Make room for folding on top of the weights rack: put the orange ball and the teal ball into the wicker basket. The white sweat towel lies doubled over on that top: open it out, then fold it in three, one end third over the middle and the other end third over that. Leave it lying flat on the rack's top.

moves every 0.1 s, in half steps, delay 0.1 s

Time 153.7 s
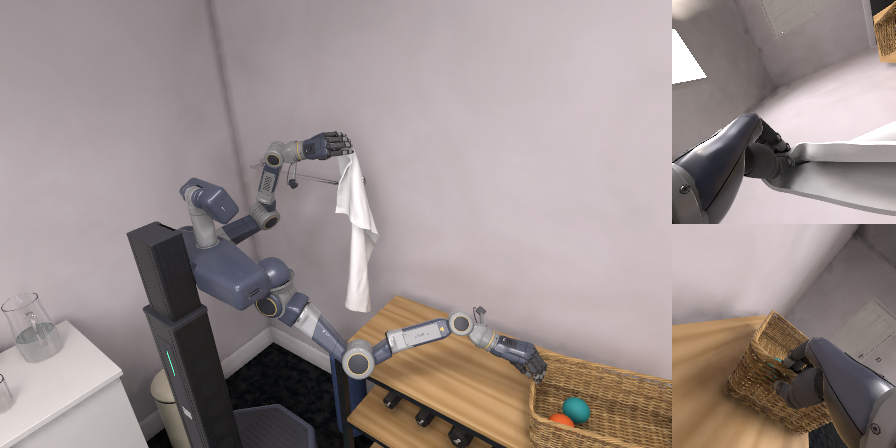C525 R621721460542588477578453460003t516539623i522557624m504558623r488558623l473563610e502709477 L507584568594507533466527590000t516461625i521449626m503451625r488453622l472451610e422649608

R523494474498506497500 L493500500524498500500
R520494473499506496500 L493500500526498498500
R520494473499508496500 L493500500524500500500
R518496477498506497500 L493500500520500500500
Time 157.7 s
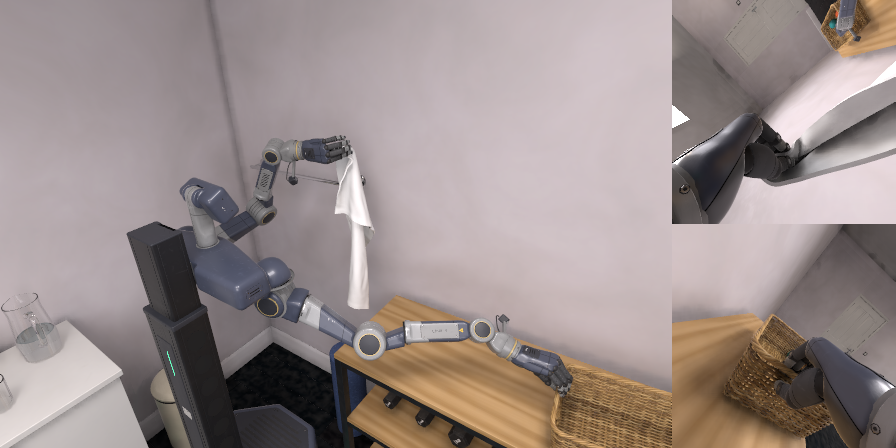C525 R630721450543586473574450455003t516539623i520557624m504558623r488558623l473563610e510697479 L506585569593497535464500593000t516461625i521449626m503451624r488453622l472451610e420645609

hold
hold
hold
Rr501495497l499498499
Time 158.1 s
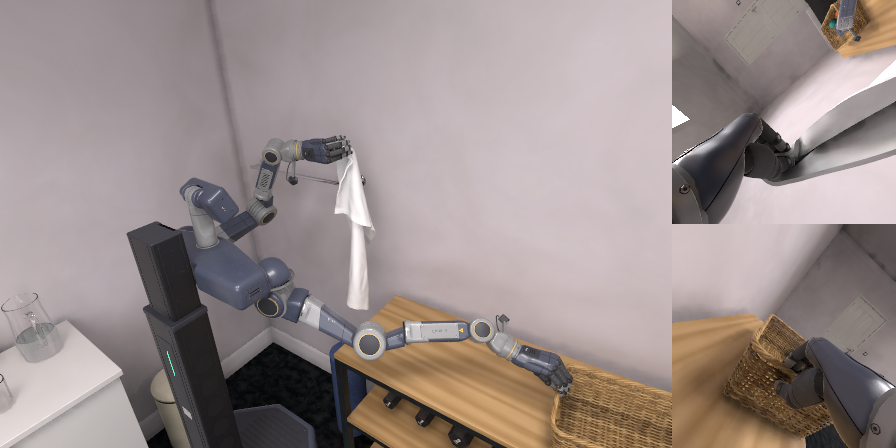C525 R630721450543586473574450455003t516539623i520557624m504558623r488558623l473563610e510697479 L506585569593497535464500593000t516461625i521449626m503451624r488453622l472451610e420645609

hold
hold
hold
hold
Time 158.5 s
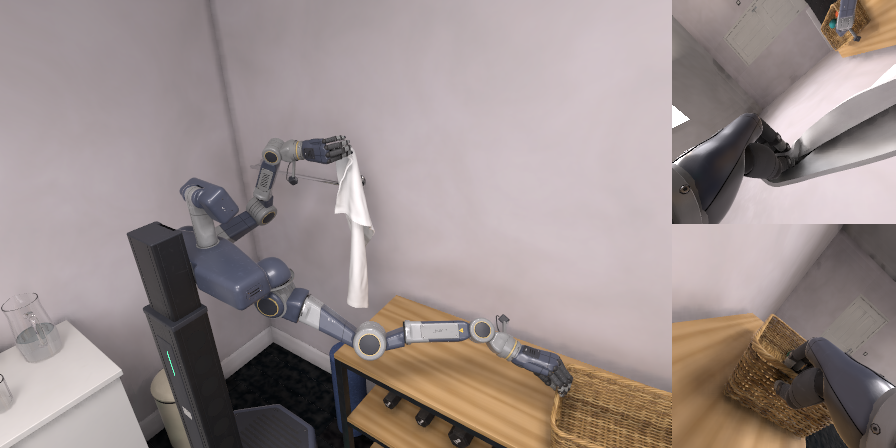C525 R630722450543586473574450455003t516539623i520557624m504558623r488558622l472563609e510697479 L506585569593497535464500593000t516461625i521449626m503451624r488453622l472451610e420645609

hold
hold
hold
Rl501498500
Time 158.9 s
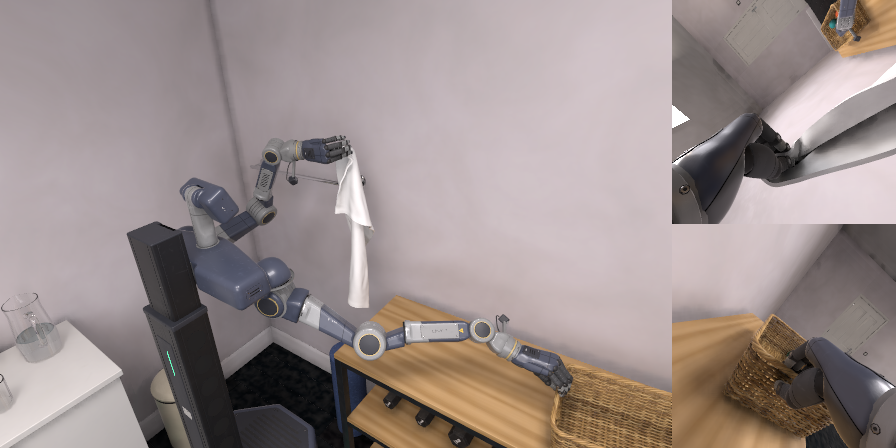C525 R630721450543586473574450455003t516539623i520557624m504558623r488558622l472563609e510697479 L506585569593497535464500593000t516461625i521449626m503451624r488453622l472451610e420645609

hold
hold
hold
hold
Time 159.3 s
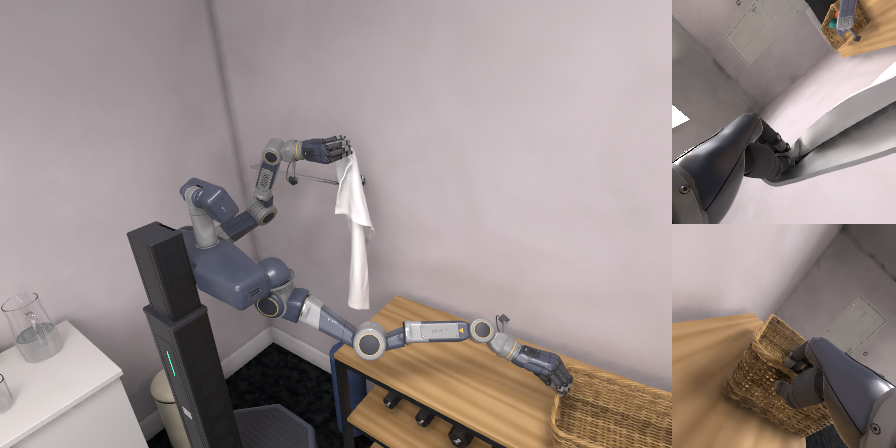C525 R630721450543586473574450455003t516539623i520557624m504558623r488558622l473563609e510697479 L506585569593497535464500593000t516461625i521449626m503451624r488453622l472451610e420645609

hold
hold
hold
hold
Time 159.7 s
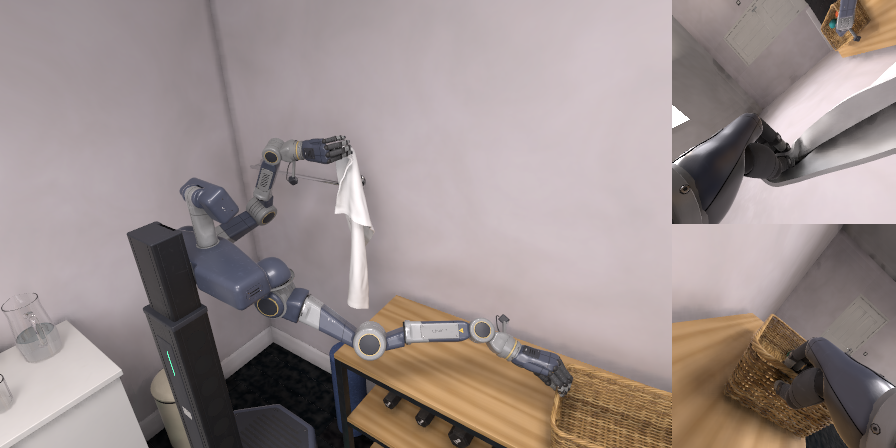C525 R630721450543586473574450455003t516539623i520557624m504558623r488558622l473563609e510697479 L506585569593497535464500593000t516461625i521449626m503451624r488453622l472451610e420645609

hold
hold
hold
hold
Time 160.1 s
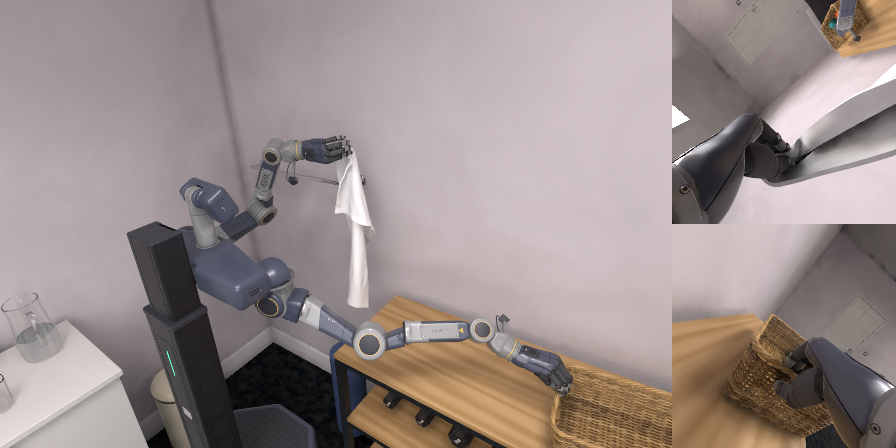C525 R630721450543586473574450455003t516539623i520557624m504558623r488558622l473563609e510697479 L506585569593497535464500593000t516461625i521449626m503451624r488453622l472451610e420645609

hold
hold
Rt504523490r500496498
hold
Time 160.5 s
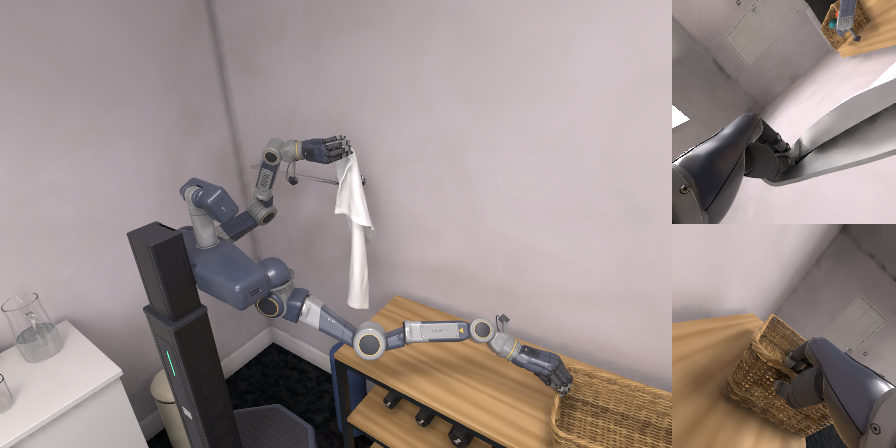C525 R630721450543586473574450455003t516539623i520557624m504558623r488558622l473563609e510697479 L506585569593497535464500593000t516461625i521449626m503451624r488453622l472451610e420645609

hold
hold
Rt503521491i500486494m500495498 L494498499504500499500
R497496500500500500500t502510497i500494498m500498499r500498499l500499500 L494498499509500499500
R496494501t500499500i500501500m500501500r500501500l500501500 L496498501512500499500
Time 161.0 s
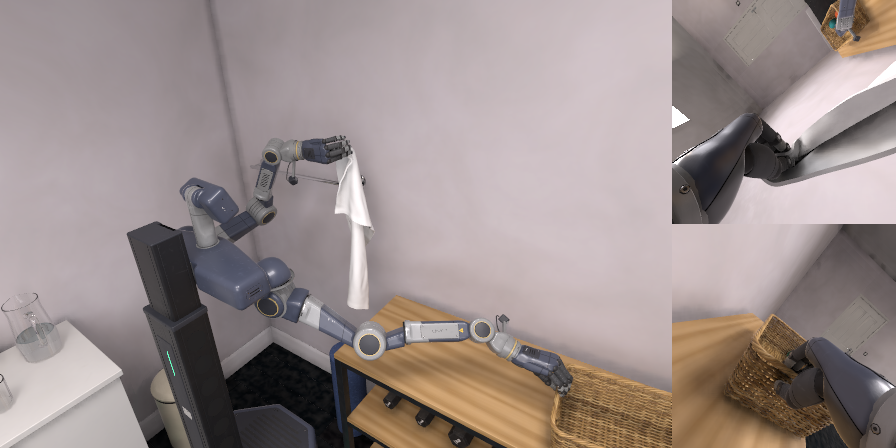C525 R630722450543586473574450455004t516539623i521557624m504558624r488558622l473563609e510697479 L506585569593496535465498593000t516461625i521449626m503451624r488453622l472451610e420645609

R492492503 L497500500515500497500e495492504
R491486504t500499500i500502500m500502500r500502500l500502500 L498500497518500497500
R489478505t500501500i500500499m500500499r500501500l500501500 L496500498519500496500
R486450508501498502500t500498500i500502500m500503500r500503500l500503500 L496500501519500496500
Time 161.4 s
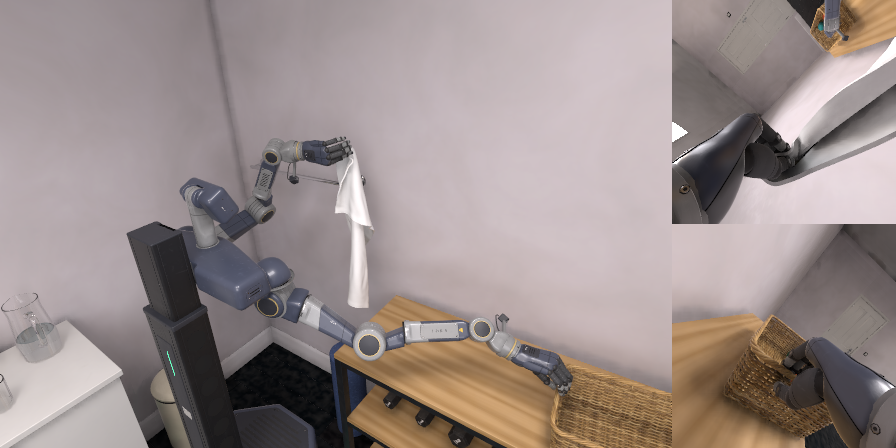C525 R629719451543586473574450455009t516537623i521561625m504561624r487561622l473565610e509698479 L507585568593489534464486592000t516461625i521449626m503451624r488453622l472451610e419644610

R484426509504494505500t500486500i500513500m500510500r500511499l500510500 L497500502520500498500
R479428512503488508500t499477501i500523500m501518501r501517499l499517500e500486483 L497500502520500498500
R475450516503480508500t499493501i500504501m500504501r500505499l500502500 L497500500520500498500e506504495
R469468522503476510500t500493501i500503501m500506501r500506500l500504499 L499500498520500498500
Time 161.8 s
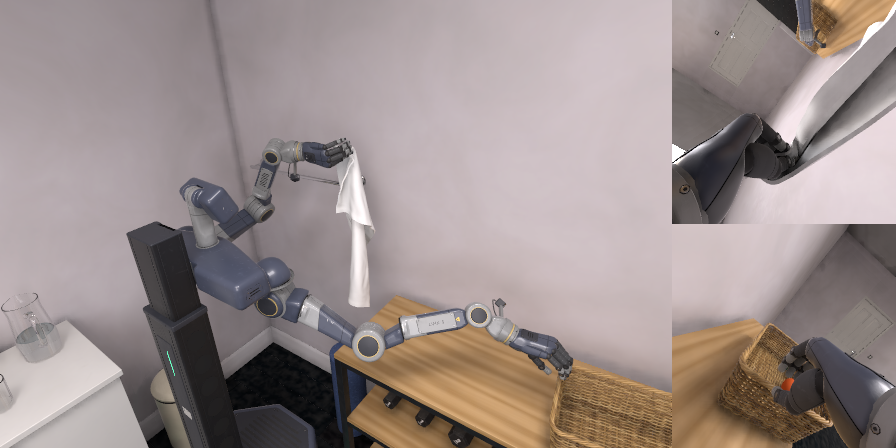C525 R625706454541589479580454461041t515520624i521577625m504574625r488574622l472578610e508697475 L507585569593482532464473589000t516461625i521449626m503451624r488453622l472451610e419643610

R463476527503474510500t500496500i500501500m500504500r500504500l500503499 L499500498519500496500
R455478537503472510500t500491500i500507500m500508500r500508500l500508500 L500502503519500496500
R450480544503470510500t500498500i500501500m500501500r500501500l500501500 L497500502519500496500
R445482547503470510500t500497500i500502500m500502500r500502500l500502500 L497498502520500498500
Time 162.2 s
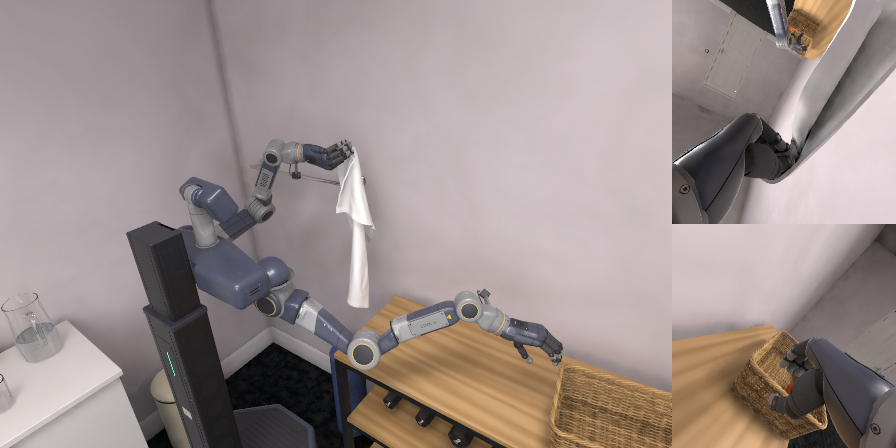C525 R616701462537592488590461479048t515515624i521579626m504579625r488579622l472581609e505701472 L507585569592475529463461584000t516461625i521449626m503451624r488453622l472451610e419643610

R442486547503472510500l500501500 L497498500520500498500e505502494
R442490549504472512500 L497500500520500498500
R442494549504472512500 L497500500519500496500
R443494551504472512500 L497500502519500496500
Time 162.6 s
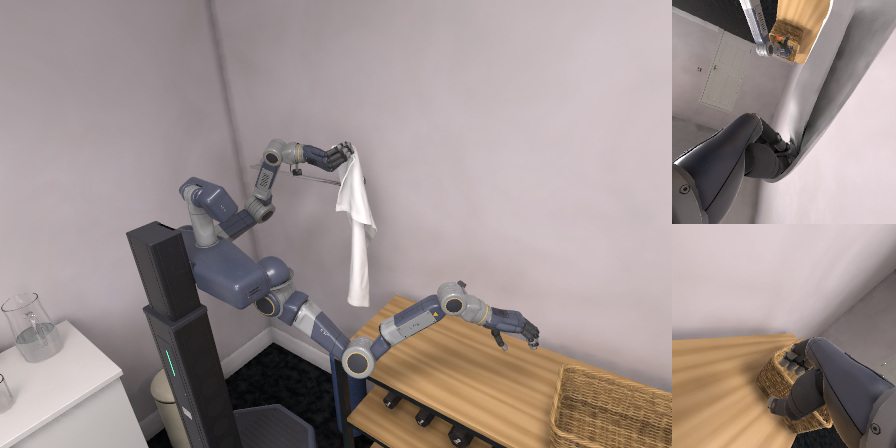C525 R604699473531595497595468498051t515514624i521580625m504580625r488580622l472582609e501706471 L508585569592469525462449577000t516461625i521449626m503452624r488453622l472451610e419643610

R448494550503474510500i500499500m500499500l500499500 L497500502520500498500
R446496549500474510500e493508493 L497500500520500498500
R442498547498472511500t500501500m500500501r500499500 L497500500519500496500
R442498547497472510500m500499500 L497500500519500496500e506508495
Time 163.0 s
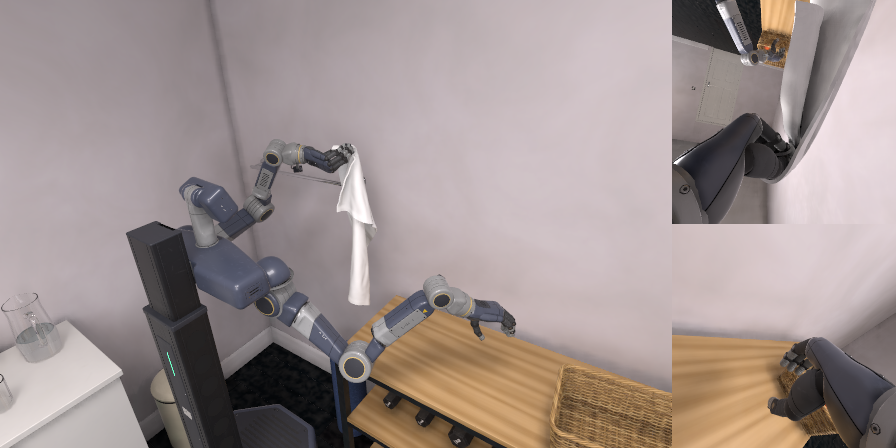C525 R592699484524597502595476518050t515514624i521579625m504579625r488580622l473582609e499708470 L508585569591464520461439569000t516461625i521449626m503452624r488453622l472451610e418643611

R446498549496472508500 L498498501520500498500e513512488
R446502549497472510500 L498500501520500498500
R446502549497472510500t500501500i500499500l500499500 L498500501519500496500
R446500552496472508500 L498498501519500496500
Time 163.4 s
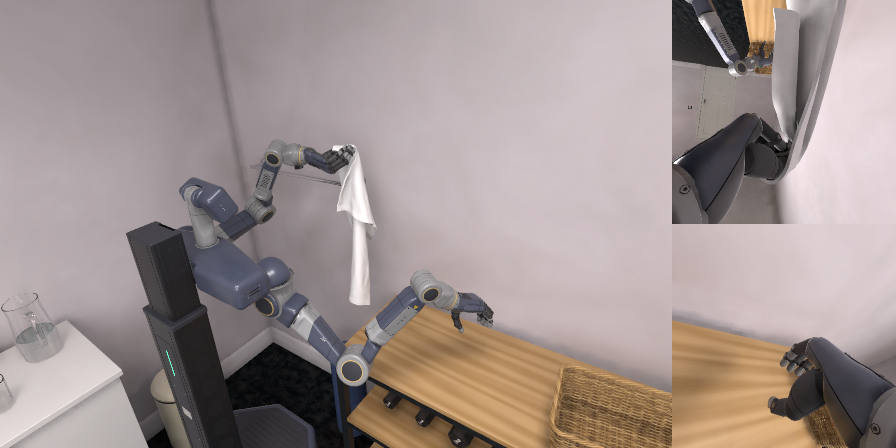C525 R581699494519598503591481536049t515515624i521579625m504578625r488579622l473582609e498710470 L508585569591460514460431560000t517461625i521449626m503452624r488453622l472451610e419644610

R446500552496470508500t500501500 L498500501520500498500
R446502552497472510500 L498500501520500498500
R448502550495472511500t500501500i500499500r500499500 L497500500519500496500
R446500552494472509500e505498504 L497498500519500496500
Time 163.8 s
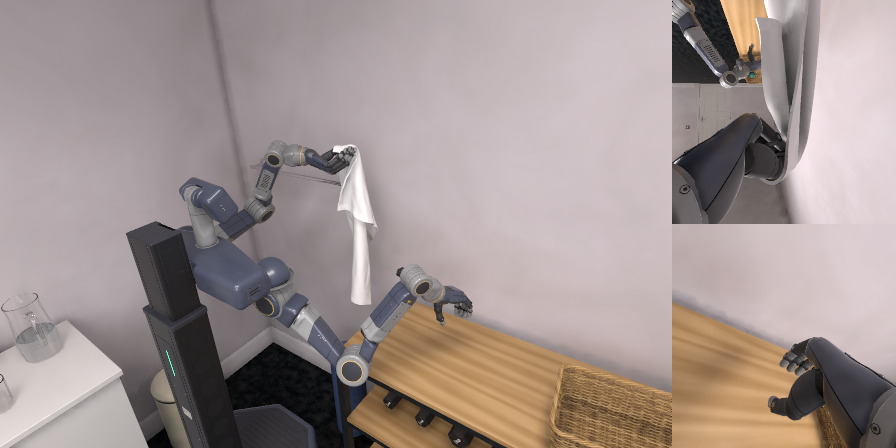C525 R569700505512599503582488556048t515516624i521578625m504578625r488579622l473581609e498711472 L509585569590456508458423549000t517460625i521449626m503452624r488453622l472451610e418643610

R446502552496472508500l500499500 L497498500520500498500
R446506552496472508500m500499500 L497498500520500498500
R446508552496472508500 L498498501519500496500e503506498
R451508545497476507500e500498500 L497500502518500497500e509510496
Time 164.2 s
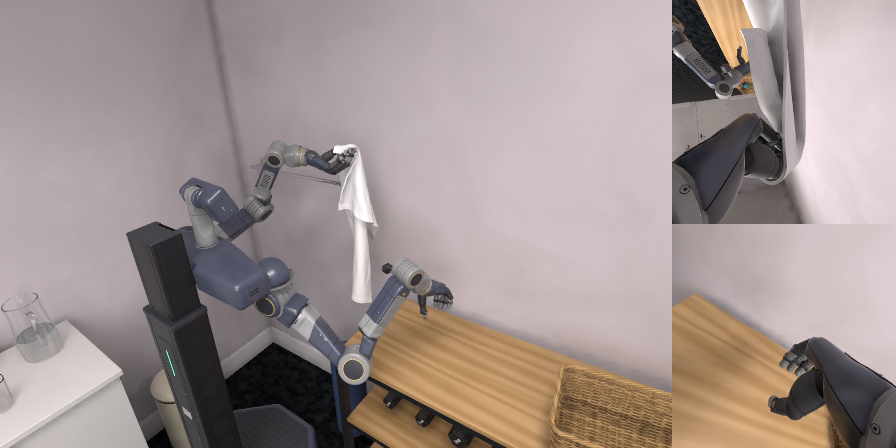C525 R556701517505600501567496574046t515516624i521577626m504578625r488578622l473580609e499712474 L509585569588453500456417536000t517460625i521448626m503452624r488453622l472451610e418643611

R460506537497480507500e499492488 L498500501515500497500
R472504526499484506500e501490487 L497498500510500497500
R481502519500490503500 L497498500507500500500
R490500510 L497498500504500499500
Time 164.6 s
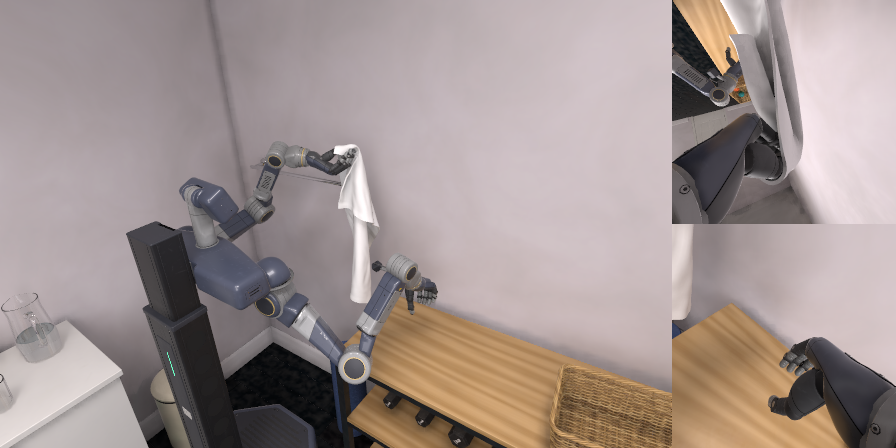C525 R550703524502600499557500582046t515516624i521577626m504578625r488578622l473580609e498711472 L509585569588452496455415528000t517460625i521448626m503452624r488453622l472451610e419644610

R495498504500498500500
R497498500
L496498501
hold
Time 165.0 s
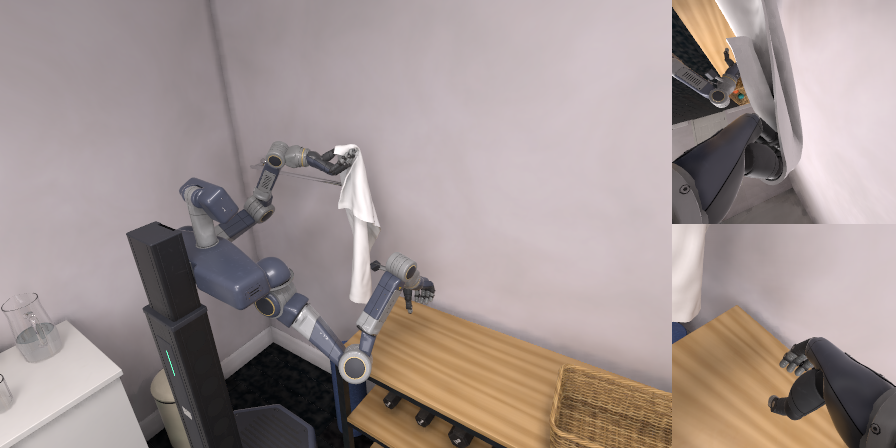C525 R549703524501600499556500583046t515516624i521577626m504578625r488578622l473580609e499711472 L509585569588452496455415528000t517460625i521448626m503452624r488453622l472451610e419644610

hold
hold
hold
hold
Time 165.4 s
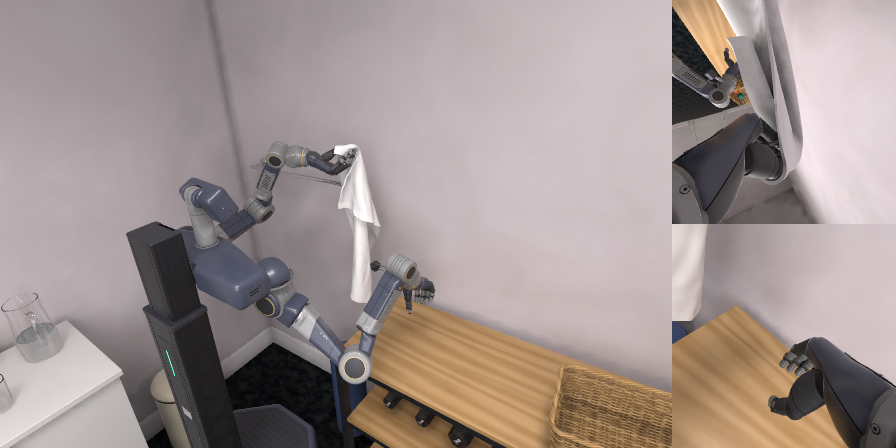C525 R549703524501600499556500583046t515516624i521577626m504578625r488578622l473580609e499711472 L509585569588452496455415528000t517460625i521448626m503452624r488453622l472451610e418644610

hold
hold
hold
hold
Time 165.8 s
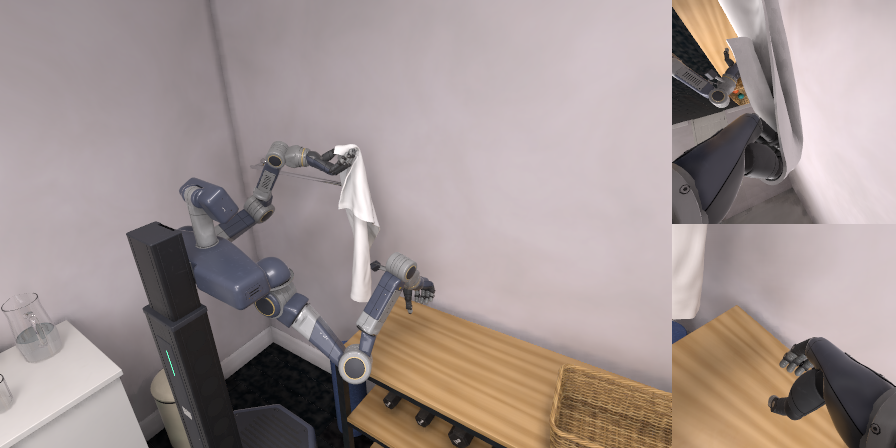C525 R549703524501600499557500583046t515516624i521577626m504578625r488578622l473580609e499711472 L509585569588452496455415528000t517460625i521448626m503452624r488453622l472451610e418644610

hold
hold
hold
hold
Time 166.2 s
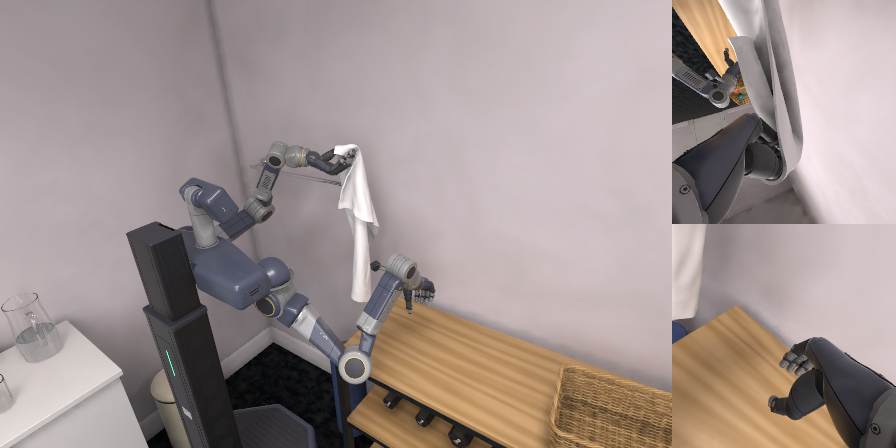C525 R549703524501600499557500583046t515516624i521577626m504578625r488578622l473580609e499711472 L509585569588452496455415528000t517460625i521448626m503452624r488453622l472451610e418644610

hold
hold
hold
hold
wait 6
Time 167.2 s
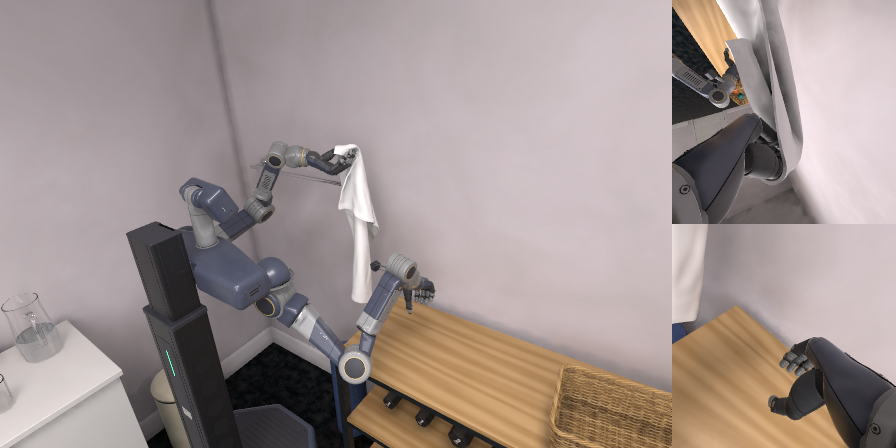C525 R549703524501600499557500583046t515516624i521577626m504578625r488578622l473580609e499711472 L509585569588452496455415528000t517460625i521448626m503452624r488453622l472451610e418644610

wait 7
Re496494495
R498500501
Re493496500 Le506502501
Re491494501 L497502500e505502504
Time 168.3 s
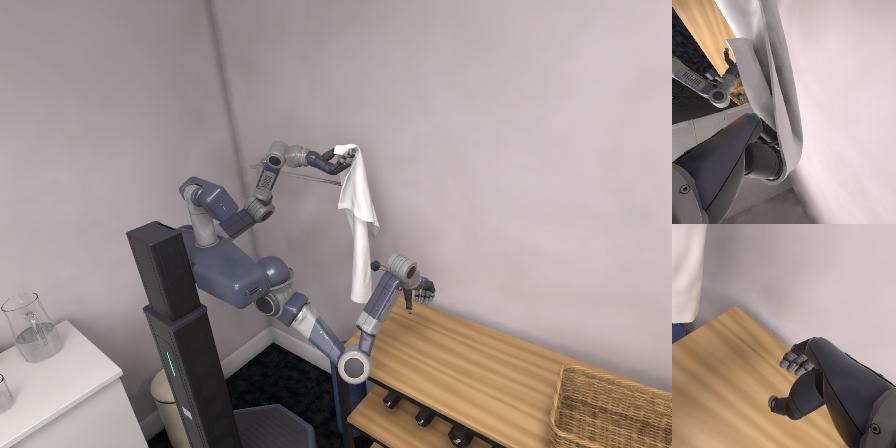C525 R549703524501600500556500583046t515516624i521577626m504578625r488578622l473580609e498710472 L509585569588452496455415528000t517460625i521448626m503452624r488453622l472451610e419644611

Re488492501 Le503498508
Re487492502 Le500496510
R496498498500500500500e484490502 Le500494510
Re482488503 Le498492511
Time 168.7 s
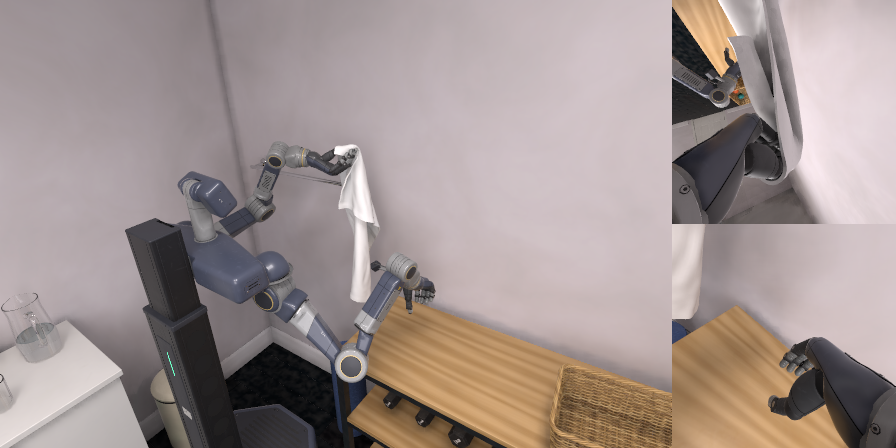C525 R550703524501600500556500583046t515516624i521577626m504578625r488578622l473580609e495708472 L509585569588452496455415528000t517460625i521448626m503452624r488453622l472451610e419642613

R497500500e481488504 Le498492511
Re481486504 Le498492511
Re478484504 Le498492511
Re476482505 Le497490512
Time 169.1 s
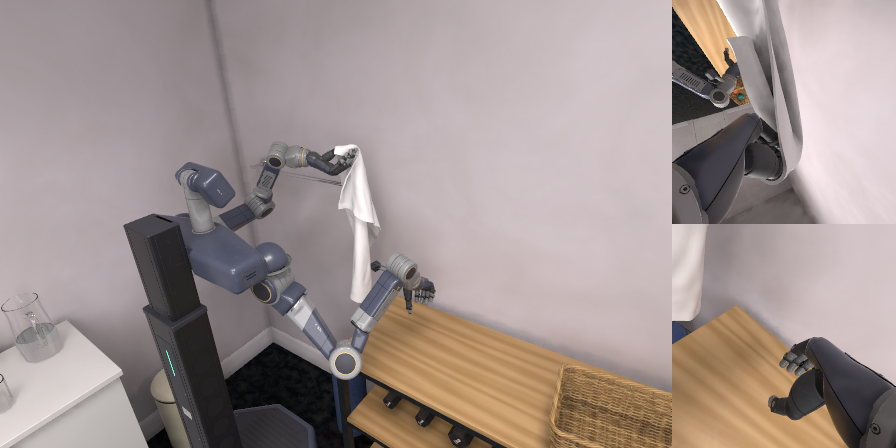C525 R549703524501600499557500583046t515516624i521577626m504578625r488578622l473580609e490705473 L509585569588452496455415528000t517460625i521448626m503452624r488453622l472451610e418640616

Re476482505 Le497490512
Re477482506 Le497490510
Re477480506 Le497490510
Re477478506 Le494490509
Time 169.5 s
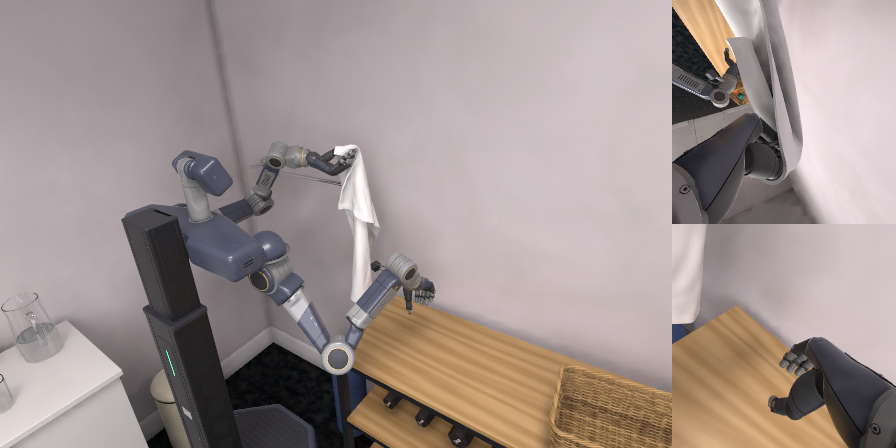C525 R549703524501600499556500583046t515516624i521577626m504578625r488578622l473580609e485701474 L509585569588452496455415528000t517460625i521448626m503452624r488453622l472451610e417638618

Re477478506 Le494490509
Re479478508 Le495490506
Re479476508 Le495490506
Re479474508 Le495490506
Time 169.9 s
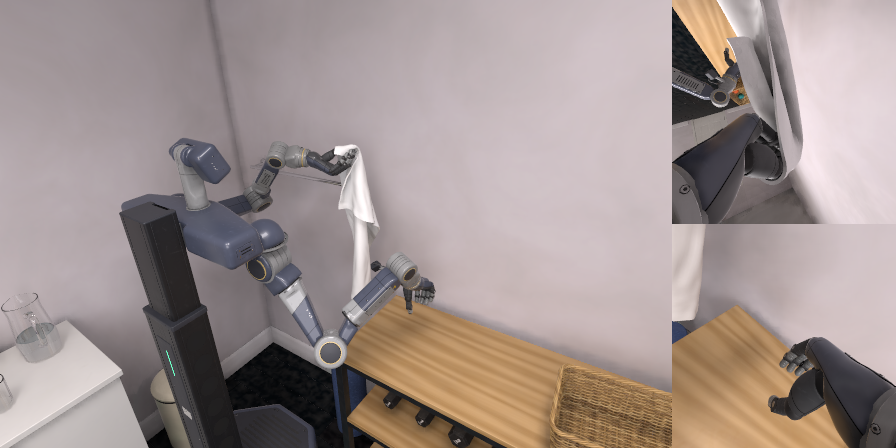C525 R549703524501600499557500582046t515516624i521577626m504578625r488578622l473580609e480696475 L509585569588452496455415528000t517460625i521448626m503452624r488453622l472451610e416636620

Re479474508 Le492490506
Re479474508 Le494490505
Re481472509 Le492490503
R497496500e481472509 Le492490503
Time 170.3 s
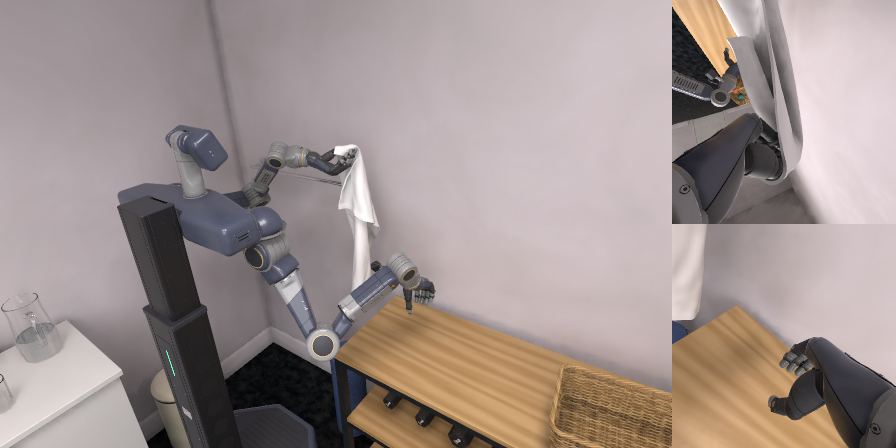C525 R549703524501600499557500583046t515516624i521577626m504578625r488578622l473580609e475690477 L509585569588452496455415528000t517460625i521448626m503452624r488453622l472451610e415633621

Re481472509 Le492490503
Re483470507 Le491490501
Re487474507 Le491492501
Re489480505 Le494492502
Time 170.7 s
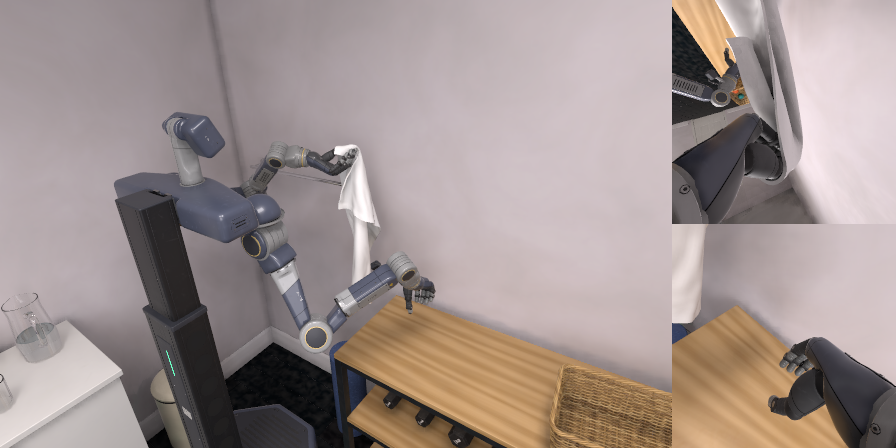C525 R549703524501600499556500583046t515516624i521577626m504578625r488578622l473580609e471684478 L509585569588452496455415528000t517460625i521448626m503452624r488453622l472451610e413632622

Re494486505 Le496494501
Re495488504 L497496500e497496500
R497496500
Re498492501 Le498496501
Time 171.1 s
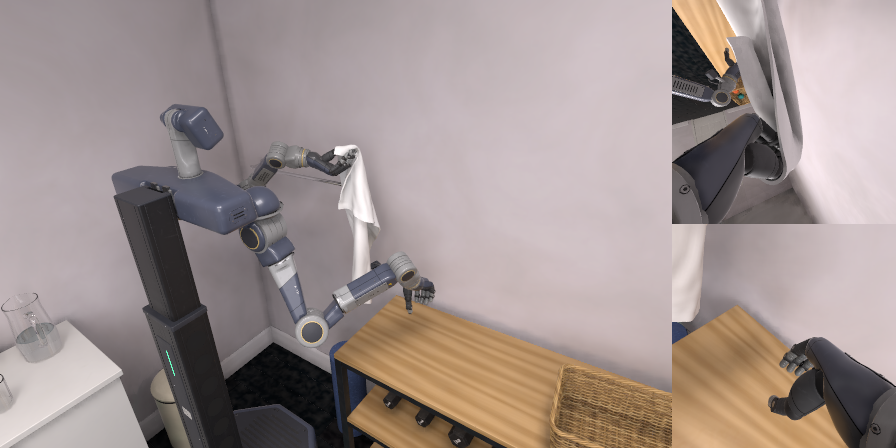C525 R549703524501600499556500583046t515516624i521577626m504578625r488578622l473580609e470682479 L509585569588452496455415528000t517460625i521448626m503452624r488453622l472451610e412631622

R497496500 L494496499
hold
hold
hold
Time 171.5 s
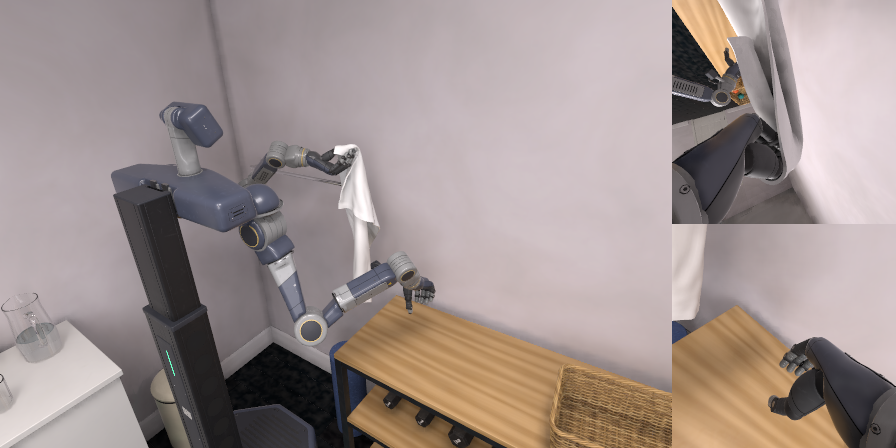C525 R549703524501600499557500582046t515516624i521577626m504578625r488578622l473580609e469681479 L509585569588452496455415528000t517460625i521448626m503452624r488453622l472451610e412630622

hold
hold
hold
hold
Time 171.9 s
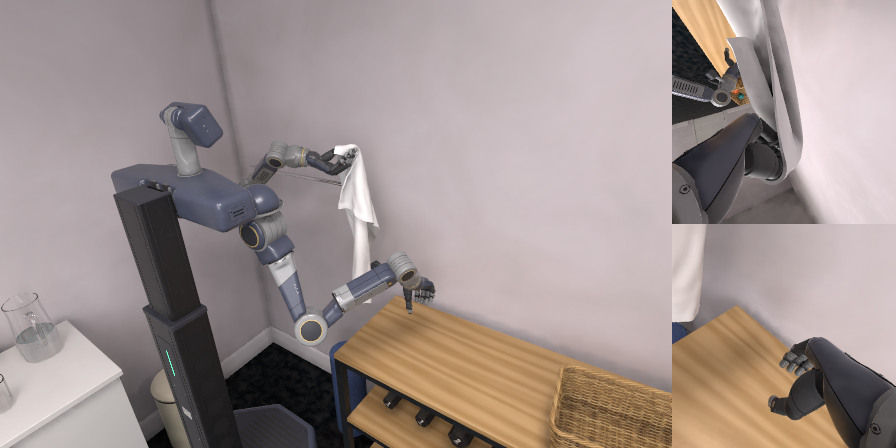C525 R549703524501600499557500582046t515516624i521577626m504578625r488578622l473580609e469681479 L509585569588452496455415528000t517460625i521448626m503452624r488453622l472451610e412630622

hold
hold
hold
hold
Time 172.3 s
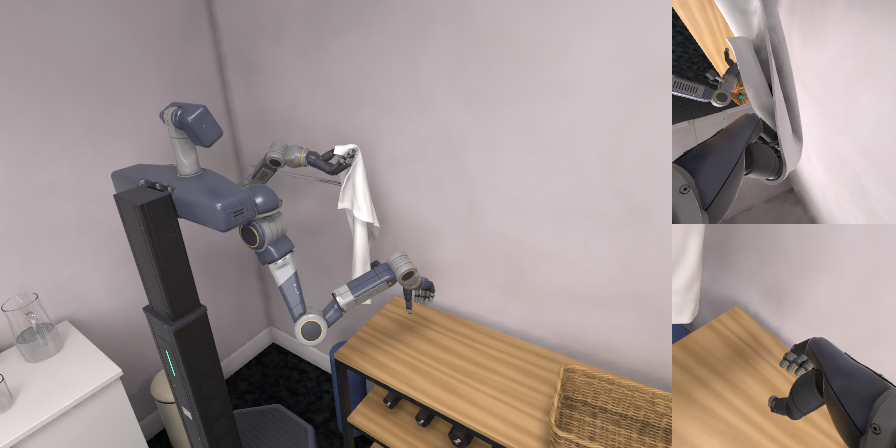C525 R549703524501600499557500582046t515516624i521577626m504578625r488578622l473580609e469681479 L509585569588452496455415528000t517460625i521448626m503452624r488453622l472451610e412630622

hold
L494498499497498502500
L494498499493498507500
L493496497491498511500
L492496496486496515500
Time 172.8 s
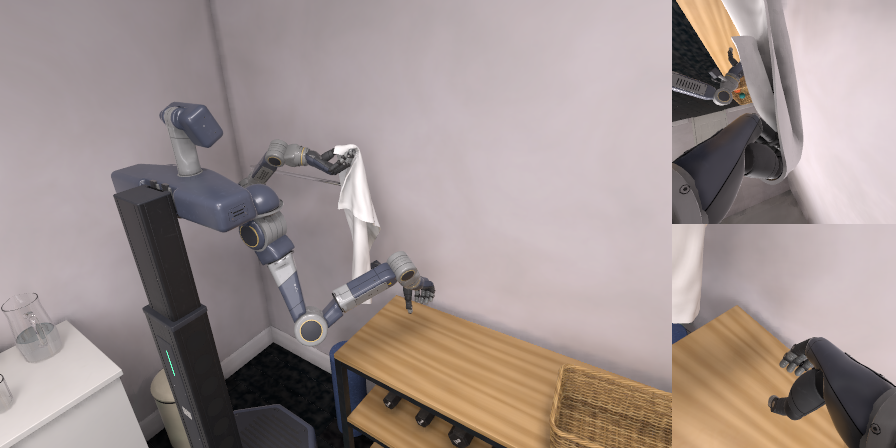C525 R549703524501600499557500583046t515516624i521577626m504578625r488578622l473580609e469681479 L509585569591458500460414532000t517460625i521448626m503452624r488453622l472451610e413629621

L492496496483496517500
L490496497482496520500
L492496499482496520500
L492496499482494520500
